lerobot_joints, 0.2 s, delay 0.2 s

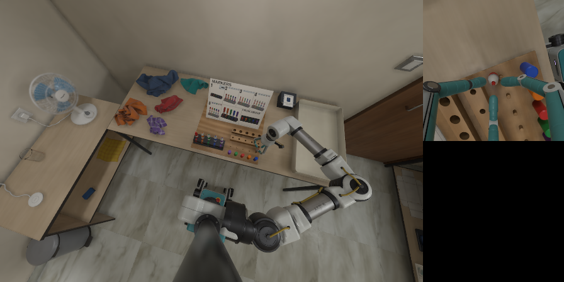R joints 102 55 -102 104 -88 83 98, 503 -216 69, -1 0 -100, -65 76 0, 27, tips 0 -20 200, 17 10 199, -17 10 199. Torso joints 281. Base. Camera 113 8 1000, 34 11 -93, 29 -96 -1
{"j1.pos": 101.9, "j2.pos": 54.9, "j3.pos": -102.4, "j4.pos": 104.2, "j5.pos": -88.1, "j6.pos": 82.5, "j7.pos": 98.4, "grip.pos": 16, "thumb_x.pos": 0.0, "thumb_y.pos": -20.1, "thumb_z.pos": 199.6, "index_x.pos": 17.2, "index_y.pos": 10.3, "index_z.pos": 199.1, "middle_x.pos": -17.2, "middle_y.pos": 9.9, "middle_z.pos": 199.5, "t1.pos": 280.9, "forward.pos": 0.0, "left.pos": 0.0, "turn_left.pos": 0.0}

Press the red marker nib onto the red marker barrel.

{"j1.pos": 98.9, "j2.pos": 54.4, "j3.pos": -103.3, "j4.pos": 103.5, "j5.pos": -90.5, "j6.pos": 79.7, "j7.pos": 98.6, "grip.pos": 15, "thumb_x.pos": 0.0, "thumb_y.pos": -19.5, "thumb_z.pos": 199.1, "index_x.pos": 17.7, "index_y.pos": 9.6, "index_z.pos": 199.2, "middle_x.pos": -17.6, "middle_y.pos": 10.0, "middle_z.pos": 199.6, "t1.pos": 280.8, "forward.pos": 0.0, "left.pos": -0.3, "turn_left.pos": 0.0}
